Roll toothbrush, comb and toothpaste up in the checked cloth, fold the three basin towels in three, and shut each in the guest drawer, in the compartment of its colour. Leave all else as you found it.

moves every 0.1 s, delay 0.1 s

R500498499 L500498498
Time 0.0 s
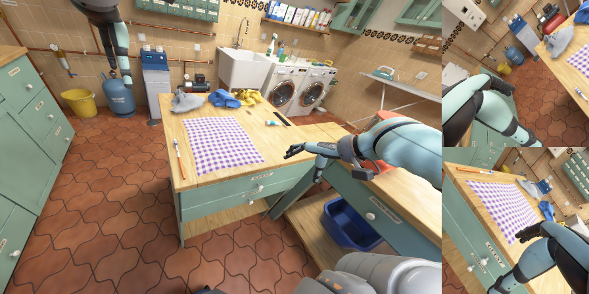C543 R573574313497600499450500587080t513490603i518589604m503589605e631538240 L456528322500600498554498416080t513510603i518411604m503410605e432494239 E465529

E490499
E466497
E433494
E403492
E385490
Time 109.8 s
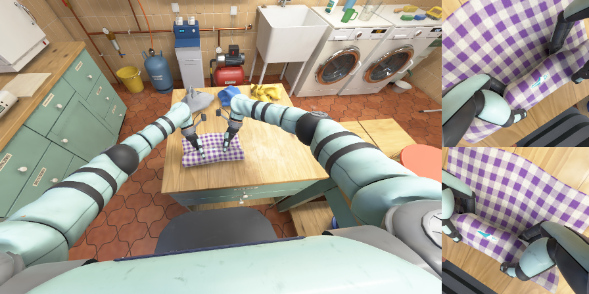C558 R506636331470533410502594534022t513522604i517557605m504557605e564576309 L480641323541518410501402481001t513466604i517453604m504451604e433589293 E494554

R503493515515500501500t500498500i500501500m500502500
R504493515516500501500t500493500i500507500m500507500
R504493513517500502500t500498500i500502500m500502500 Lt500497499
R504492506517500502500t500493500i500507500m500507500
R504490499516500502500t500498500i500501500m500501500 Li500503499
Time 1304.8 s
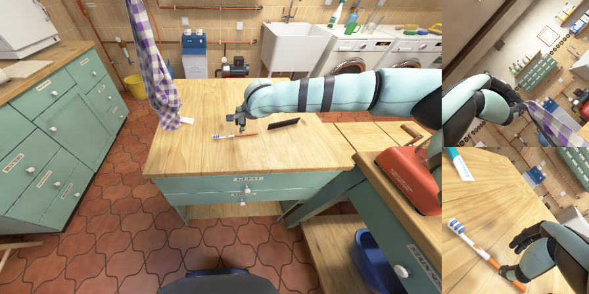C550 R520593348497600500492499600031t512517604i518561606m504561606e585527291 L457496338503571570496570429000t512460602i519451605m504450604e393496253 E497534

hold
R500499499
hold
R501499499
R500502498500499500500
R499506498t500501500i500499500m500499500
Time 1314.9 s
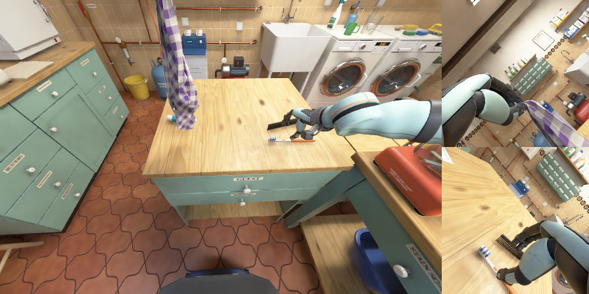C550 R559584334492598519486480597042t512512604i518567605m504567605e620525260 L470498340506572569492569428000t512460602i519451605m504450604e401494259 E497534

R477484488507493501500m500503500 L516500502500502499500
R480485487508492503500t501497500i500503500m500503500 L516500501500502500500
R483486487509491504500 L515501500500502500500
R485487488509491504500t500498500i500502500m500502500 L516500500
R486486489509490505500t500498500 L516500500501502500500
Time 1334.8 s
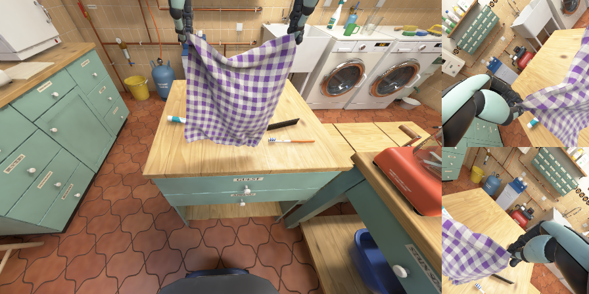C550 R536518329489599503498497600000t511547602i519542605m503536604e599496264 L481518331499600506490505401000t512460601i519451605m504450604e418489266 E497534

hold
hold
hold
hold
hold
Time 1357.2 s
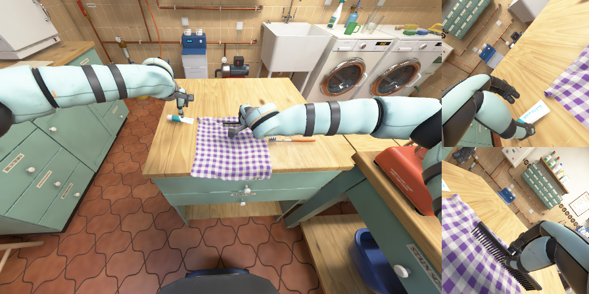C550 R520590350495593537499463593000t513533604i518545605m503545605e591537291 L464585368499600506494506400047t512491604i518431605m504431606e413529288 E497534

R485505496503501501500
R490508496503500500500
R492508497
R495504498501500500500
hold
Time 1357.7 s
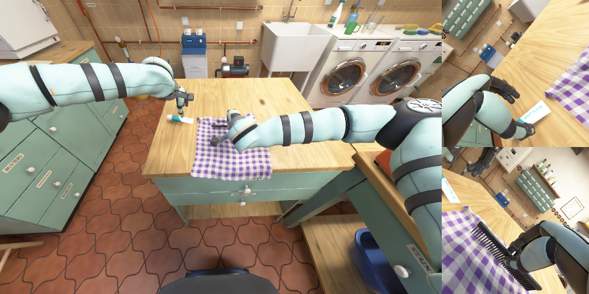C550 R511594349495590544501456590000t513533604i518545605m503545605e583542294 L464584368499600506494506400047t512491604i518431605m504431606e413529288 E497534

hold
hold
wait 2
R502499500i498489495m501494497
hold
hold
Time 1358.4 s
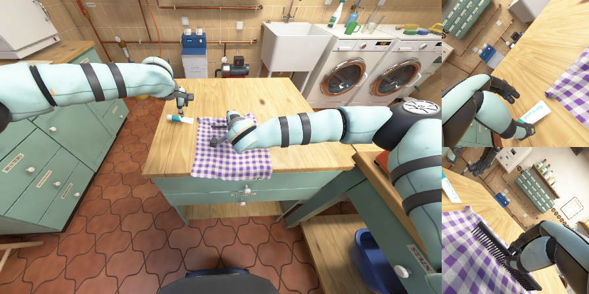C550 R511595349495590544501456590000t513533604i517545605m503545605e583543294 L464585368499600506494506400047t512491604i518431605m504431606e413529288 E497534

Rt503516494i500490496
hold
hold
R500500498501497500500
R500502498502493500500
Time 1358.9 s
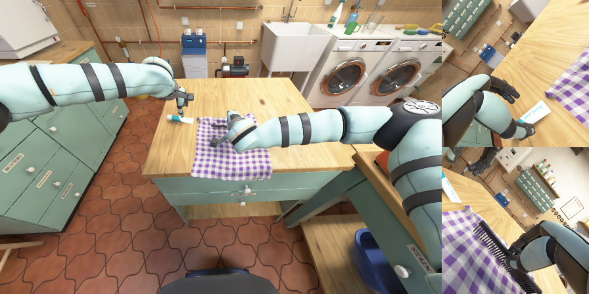C550 R511595349495590544501456590000t513533604i517546605m504545605e583543294 L464585368499600506494506400047t512491604i518431605m504431606e413529288 E497534

R501503498503491501500
R501504498502492501500 L500498499
R501503498501495500500
R501502498t501516493
R500502498
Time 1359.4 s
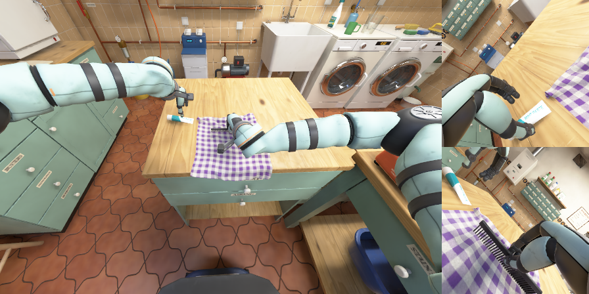C550 R512597348489588546490453588000t513533604i517546605m504545605e587544293 L464584368499600506494506400047t512491604i518431605m504431606e413529288 E497534

R500502498
Re497499500
hold
hold
hold
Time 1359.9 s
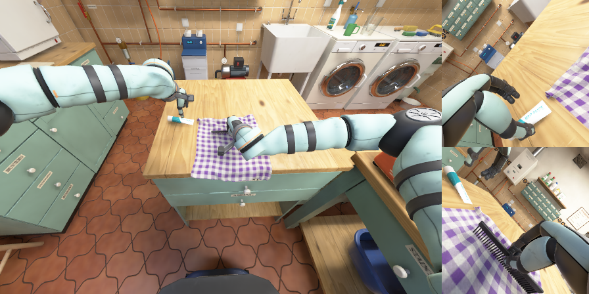C550 R512599349489588546490453588000t513533604i517546605m504545605e587545293 L464585369499600506494506400047t512491604i518431605m504431606e414529288 E497534

Rt501512496i500492497m500496499
Rt500504499i500497499m500499500
R500498498t500499500i500501500m500501500
Rt500499500
Rt500499500i500502500m500502500
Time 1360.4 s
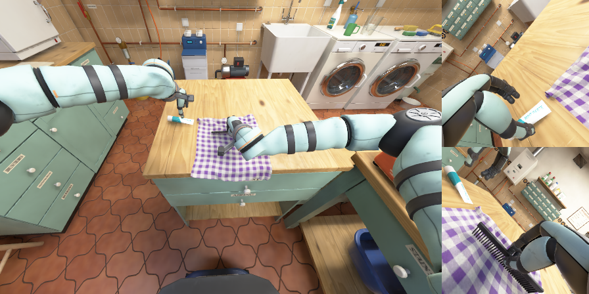C550 R512599349489588546490453588002t513531605i517547605m503546606e587545293 L464585369499600506494506400047t512491604i518431605m504431606e414529288 E497534

Rt500498500i500502500m500503500
Ri500502500
hold
Rm500501500
Ri501501500
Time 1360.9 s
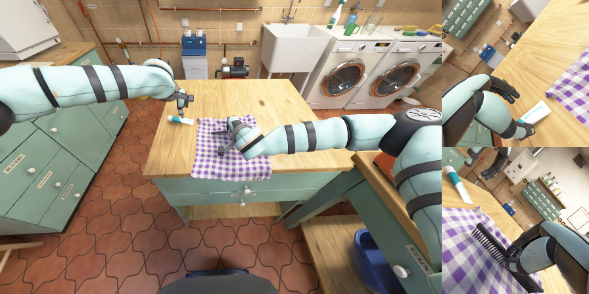C550 R512599349489588546490453588007t513529605i517549605m503549605e587545293 L464585369499600506494506400047t512491604i518431605m504431606e414529288 E497534

Rt500498500i501502500m500502500
Rt500495500i501505500m500505500
hold
R500498498
hold
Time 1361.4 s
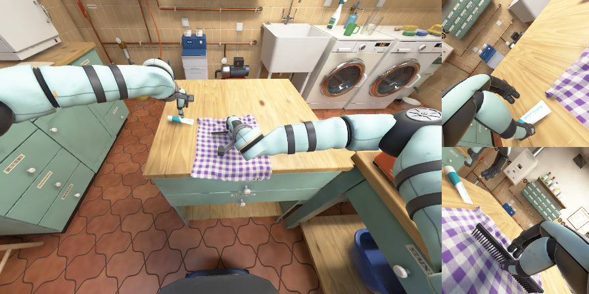C550 R512599348489588546490453588016t513525605i518554605m503554605e587545293 L464585369499600506494506400047t512491604i518431605m504431606e414529288 E497534

hold
Rt500498500i500502500m500502500
Rt500496500i500504500m500504500
R501498498t500496500m500504500
hold
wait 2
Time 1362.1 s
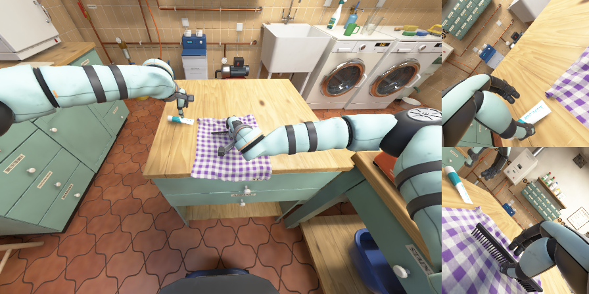C550 R512599348489588546490453588025t512521605i518558605m503558605e587545293 L464585369499600506494506400047t512491604i518431605m504431606e414529288 E497534

Rt500498500i500501500m500502500
R500498498t500495500i500505500m500505500
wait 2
Ri500501500
hold
Rt500498500i500501500m500501500
R500498498t500496500i500504500m500504500
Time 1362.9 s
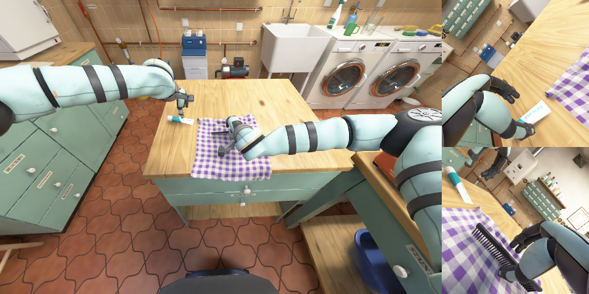C550 R512599348489588546490453588035t512516605i518563605m503563606e587545293 L464585369499600506494506400047t512491604i518431605m504431606e414529288 E497534

hold
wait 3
Rt500498500i500502500m500501500
Rt500495500i500505500m500505500
R500498498
hold
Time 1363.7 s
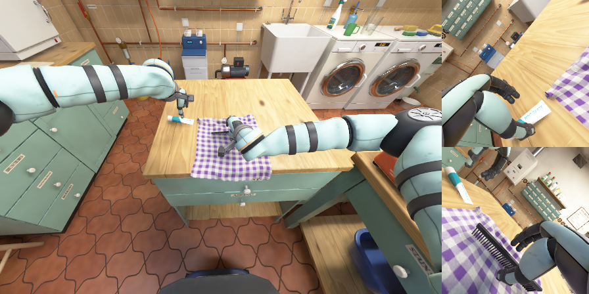C550 R512599348489588546490453588045t512511605i518568605m503568606e587545293 L464585369499600506494506400047t512491604i518431605m504431606e414529288 E497534

hold
hold
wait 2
R501495497 L498499498
R501491495 L496499499
R501489493 L495498499
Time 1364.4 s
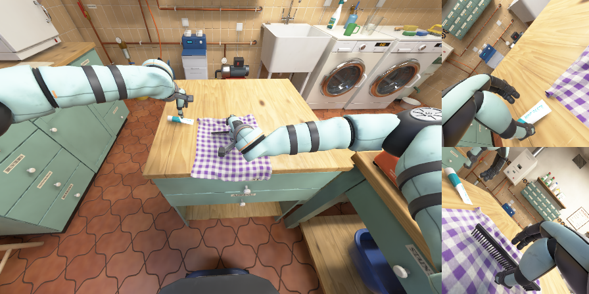C550 R512598347489588546490453588051t512507605i518572605m503572606e588545293 L463586368499600506494506400047t512491604i518431605m504431606e413529288 E497534

R503490493t501500500 L495499499
R513491494496501499500t501505500i500497500m500498500 L493502502499501500500
R523492495491502498500t501502500i500498500 L491504505498501500500
R528492496489502498500t500503500e517480489 L490505506498501500500
R529492496488502498500t500508499i500495499m500496499 L490505506498502501500
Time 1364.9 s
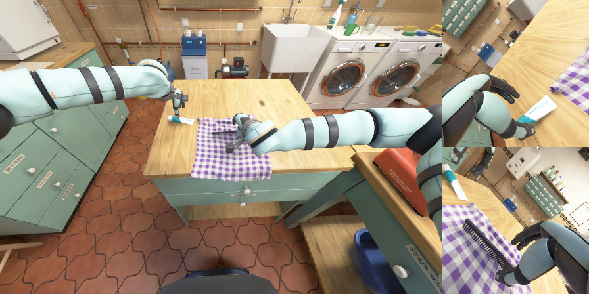C550 R519594344491592538491461592047t513510605i518570605m503571606e593540290 L459587371500600504493504400047t512491604i518431605m504431606e412531288 E497534

R530493496488502498500t500501500i500499500m500499500 L489505505498502501500
R530494496489502498500t500505500i500496500m500497500 L488506504498502500500
R530493496489502498500t500499500i500499500 L488506505
R528492496489502498500t500503500i500498500m500499500 L489504506499501500500
R517494497t500499500m500498500 L493502503
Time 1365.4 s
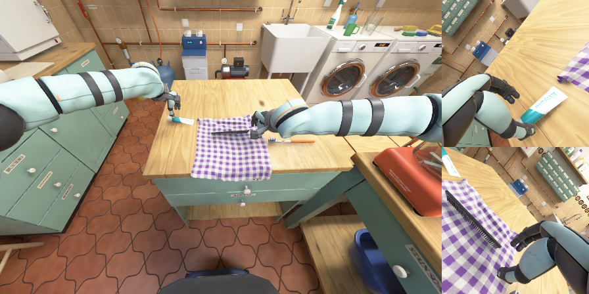C550 R536590341495598518493482598040t513514605i518566605m503567605e603531282 L453591375499600500489500401047t512491604i518431605m504431606e412535288 E497534

R505497498498501500500
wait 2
Rt500499500
hold
L500497498
hold
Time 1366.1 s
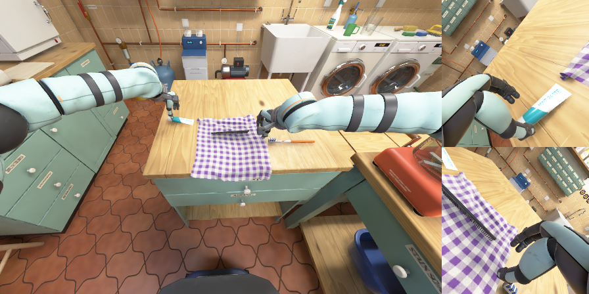C550 R539589340495599514495486599039t513513605i518565605m503566605e605529279 L452592375499600499489499401047t512491604i518431605m504431606e412536289 E497534

L500498498
hold
hold
R489499501504500500500
R478499503509500501500t500505500i500497500m500498500
R475499503510500501500t500502500i500498500e482507515
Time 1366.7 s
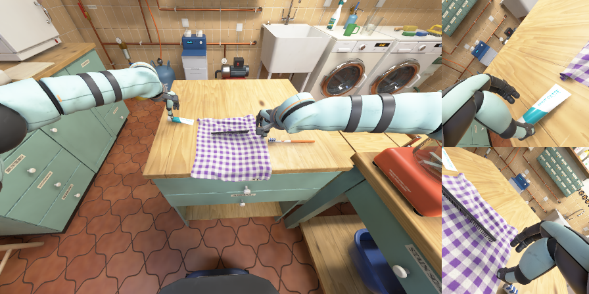C550 R537590341495599516495483598040t513513605i518565605m503566605e604530281 L452592375499600499489499401047t512491604i518431605m504431606e412536289 E497534

R475499503510501501500t500503500
R474500502511501501500t500508498i500495499m500496499
R474500501511500502500t500504500i500495500m500495500
R474499501510500502500t500503500i500498500m500499500
R476499502510501501500t500506500i500496500m500498500
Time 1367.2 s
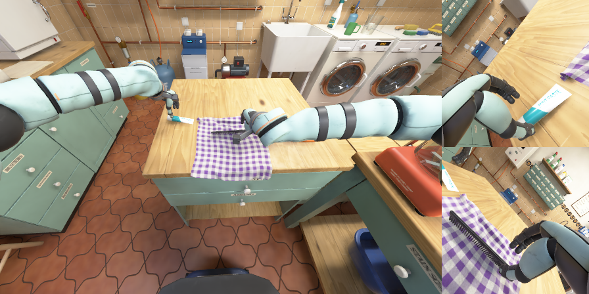C550 R523590343494593536496464593028t513520604i518560605m503561605e595534288 L452591375499600499489499401047t512491604i518431605m504431606e412535288 E497534

R482503503t500499500i500501500m500499500
R489508503t500504499i500497499m500497499e487508506
R493511503t500498500i500499500m500498500e490507505
R494510502t500502500m500499500e491508504
R496508501t501507499i500496500m500498500
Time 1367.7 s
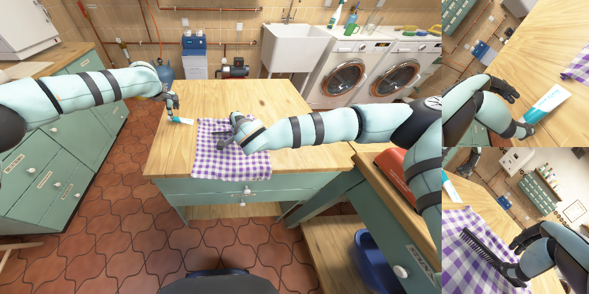C550 R514594346493590544497456590023t513523604i518558605m503559605e587540293 L452591375499600499489499401047t512491604i518431605m504431606e412536288 E497534

R499504501t501514497i499492498m500496499
R500504501t500497500i500501500m500499500
R500503501i500503501
R500503501t499490502m500502501
R499503502
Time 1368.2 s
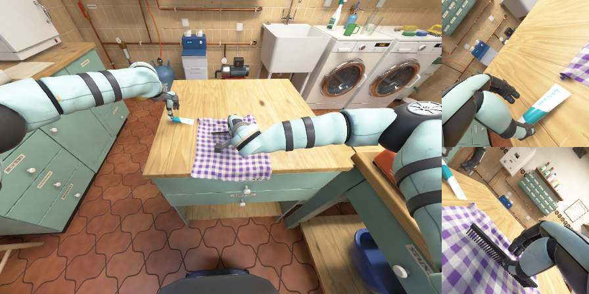C550 R513598348493590543497456590018t513526603i518556605m503556605e585543294 L452592375499600499489499401047t512491604i518431605m504431606e412536288 E497534

hold
hold
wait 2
Rt500504500i500497500m500497500
Rt500506500i500495500m500495500
Ri500495500m500495500
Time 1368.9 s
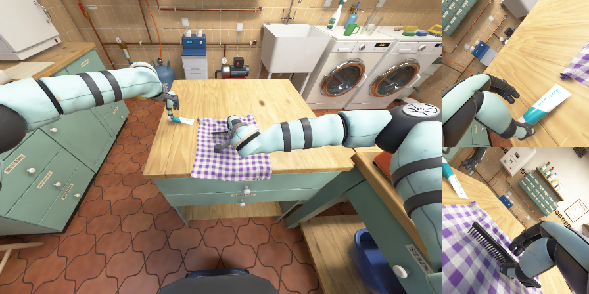C550 R512599349493590544497456590022t513522604i518556605m503557605e584544294 L452592375499600499489499401047t512491604i518431605m504431606e412536288 E497534

Rt500505500i500494500m500495500
Rt500504500i500494500m500495500
Rt500504500i500494500m500495500
Rt500504500i500494500m500495500
Rt500504500i500494500m500495500
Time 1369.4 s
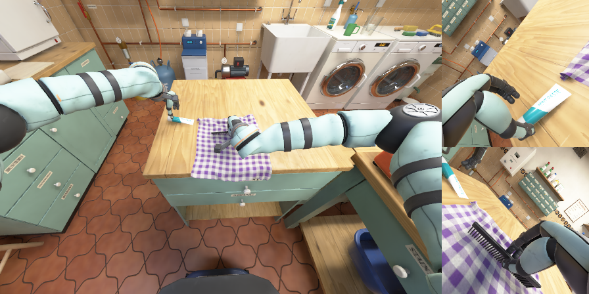C550 R512599349493590544497456590007t513529604i518548606m503549605e584544294 L452592375499600499489499401047t512491604i518431605m504431606e412536288 E497534

Rt500504500i500494500m500495500
Rt500501500i500497499m500499500
Rt501507497i499494497m500499498
Rt501514494i499493496m500497497
Rt502519492i499492495m500496497
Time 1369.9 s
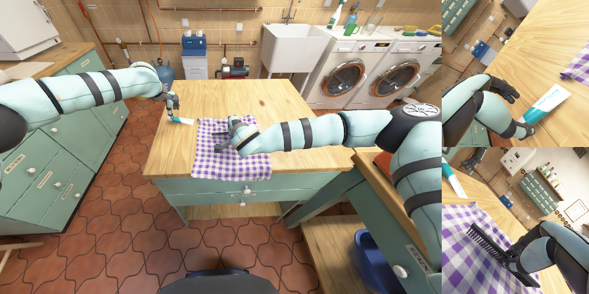C550 R513599349493590544497456590002t513529605i517542605m503545605e584544294 L452592375499600499489499401047t512491604i518431605m504431606e412536288 E497534

Rt502518493i500493496m500497499
Rt502518494i500490496m501496499
Rt502516494i499489495m501495498
Ri498488495
hold
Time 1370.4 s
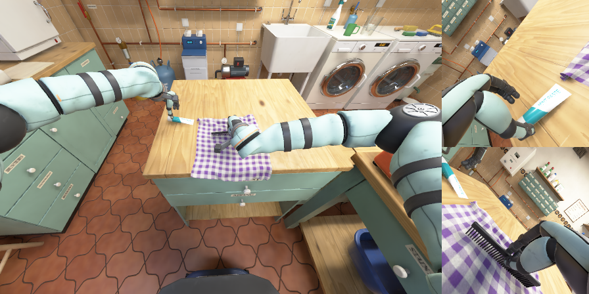C550 R513599349493590544497456590000t513532604i518544606m504545605e584544294 L452592375499600499489499401047t512491604i518431605m504431606e412536288 E497534

R501497498
R501494497
R500493497
R500493497
R500493497
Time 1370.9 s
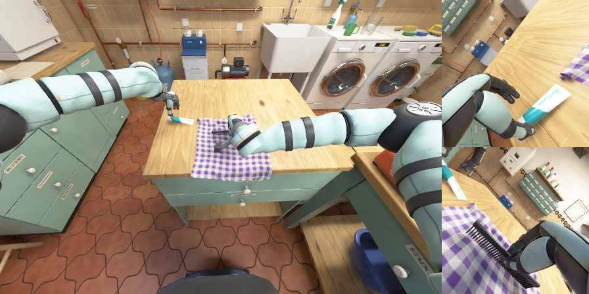C550 R513598348493590544497456590000t513532604i517544606m504545605e585543294 L452592375499600499489499401047t512491604i518431605m504431606e412536288 E497534

R501493496
R503492497
R506491499
R509490500
R509490500
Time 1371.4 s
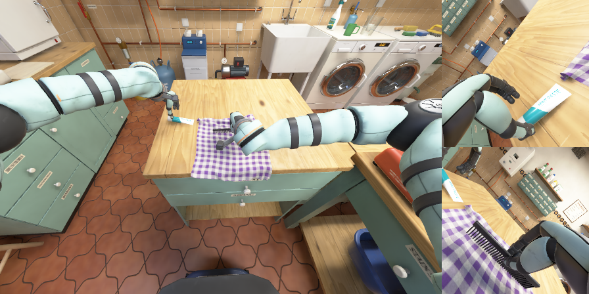C550 R515594347493590544497456590000t513532604i517544606m504545605e587541293 L452592375499600499489499401047t512491604i518431605m504431606e412536288 E497534

R508490501e506493497
R507491501e504493498
R504494500e502497499
Rm500493497
hold
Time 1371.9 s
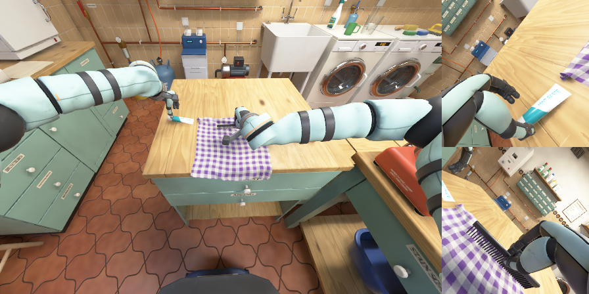C550 R518590348493590543497456590000t513532604i517544606m504545605e590537291 L452591375499600499489499401047t512491604i518431605m504431606e412536288 E497534

hold
R517498504499500500500
R533497510497500500500
R538498511496500500500e523493486
R538499510496500500500e521493486
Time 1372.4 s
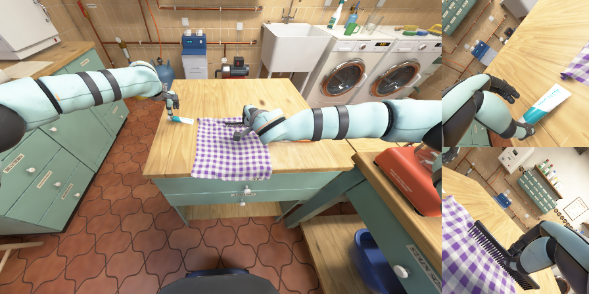C550 R527590351493591541497459591000t513532604i517544606m504544605e596536288 L452591375499600499489499401047t512491604i518431605m504431606e412536288 E497534

R538500512496500499500e519495486
R537500513496500499500e515496488
R537499514496500500500
R536500514496500500500
R536498513496500499500
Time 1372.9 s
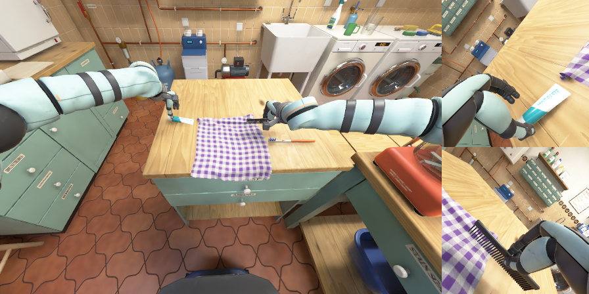C550 R548590358494594533496466594000t513532604i517544606m504544605e606533280 L452591375499600499489499401047t512491604i518431605m504431606e412536288 E497534

R534498511497500499500
R525501508498500500500
R514505505
R509506504
R508506504499501500500
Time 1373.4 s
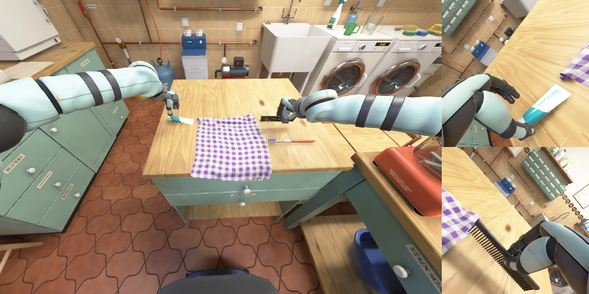C550 R562592363494595529496471596000t513532604i517544606m504544605e610532276 L452591375499600499489499401047t512491604i518431605m504431606e411536288 E497534

R509507505
R509506505500500499500e496502504
R506505502
R501503499500500500500
R500503498
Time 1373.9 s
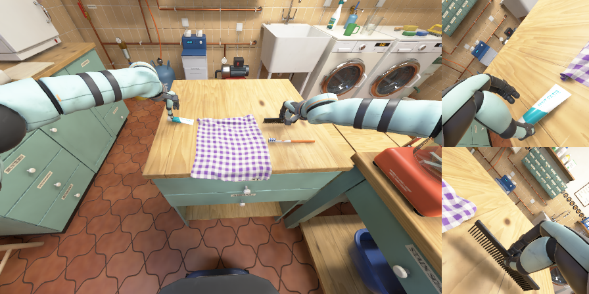C550 R567597365495596528496472596000t513532604i517544606m504544605e610534277 L452592375499600499489499401047t512491604i518431605m504431606e411536288 E497534

R500502498
R499502498
R499502498
hold
hold
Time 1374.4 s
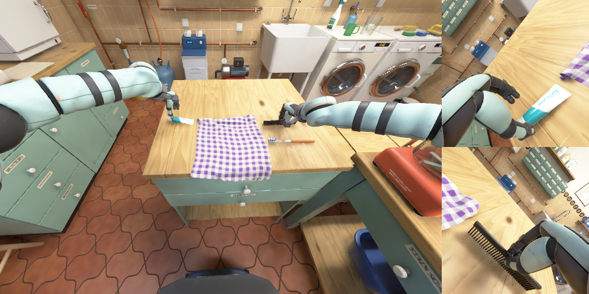C550 R567599365495596528496472596000t513532604i517544606m504544605e610535277 L452592375499600499489499401047t512491604i518431605m504431606e412536289 E497534

hold
Rt501511496i500491496m500495497
R499500499t500504499i500497499m500498499
Rt500499500i500501500m500501500
Rt500499500i500502500m500502500
Rt500498500i500502500m500502500
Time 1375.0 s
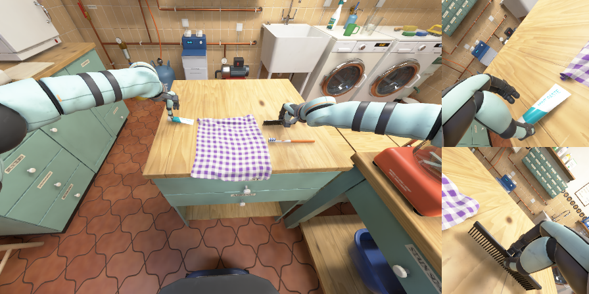C550 R567599365495596528496472596002t512530604i517545606m503545605e610535277 L452592375499600499489499401047t512491604i518431605m504431606e412536289 E497534

Rt500498500i500502500m500503500
Ri499502500
Ri500503500m500503500
Rt500499500i500504500m500503501
R499498498t500496500i501507500m500506501
